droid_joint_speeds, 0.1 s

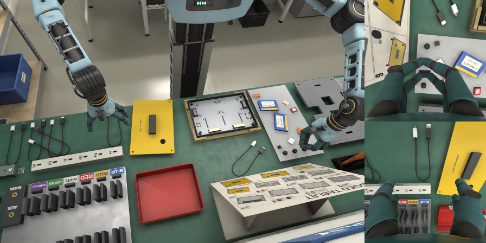R joints 74 92 -98 114 80 -68 -66, 358 -421 941, 0 0 -100, 0 100 0, 112, tips 19 -66 131, 19 66 131, -19 66 131, -19 -66 131. L joints 75 45 -101 64 -77 61 -161, 553 294 891, 2 -22 -97, -100 -9 -1, 0, tips 19 2 128, 19 -7 130, -19 -13 132, -19 11 132. Torso joints 800. Base. Camera 801 -273 1631, -49 14 -86, 20 98 5

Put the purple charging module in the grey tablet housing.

[0.00, 0.00, 0.00, 0.00, 0.00, 0.00, 0.00, 0.00, 0.000, 0.000, 0.000, 0.000, 0.000, 0.000, 0.000, 0.000, 0.000, 0.000, 0.000, 0.000, 0.09, 0.38, -0.15, 1.11, -0.42, -0.20, 0.78, 1.00, 0.000, 0.000, 0.000, 0.000, 0.000, 0.000, 0.000, 0.000, 0.000, 0.000, 0.000, 0.000, 0.000, 0.000, 0.000, 0.00]
